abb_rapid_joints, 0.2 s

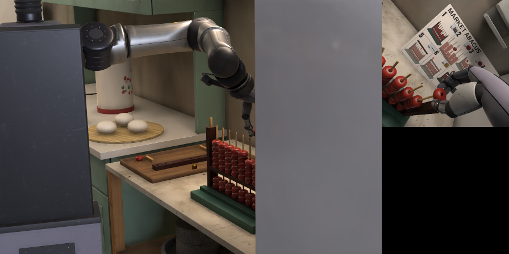R joints 133 84 -128 105 -59 100 66, -193 -509 234, -1 0 -100, 27 -96 0, 18, tips 12 24 104, 20 54 105, 5 55 105, -9 36 47. Torso joints 830. Base. Camera -1583 -54 628, 95 -20 -25, -21 -98 -3
MoveAbsJ [133.4,84.1,-128.2,104.6,-59.1,99.7,65.7], vmax, fine, tool0;
g_MoveTo 18.2;
Set_thumb [12.4,23.7,104.3];
Set_index [20.1,54.4,104.7];
Set_middle [4.9,54.7,104.6];
Set_ring [-8.8,36.0,47.2];
Set_torso [830.3];
Set_base [0.0,0.0,0.0];

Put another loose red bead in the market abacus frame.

MoveAbsJ [133.3,84.1,-127.5,104.6,-58.9,99.2,65.4], vmax, fine, tool0;
g_MoveTo 3.7;
Set_thumb [13.0,34.4,101.3];
Set_index [18.7,50.3,103.6];
Set_middle [4.9,48.4,102.3];
Set_ring [-8.8,36.0,47.1];
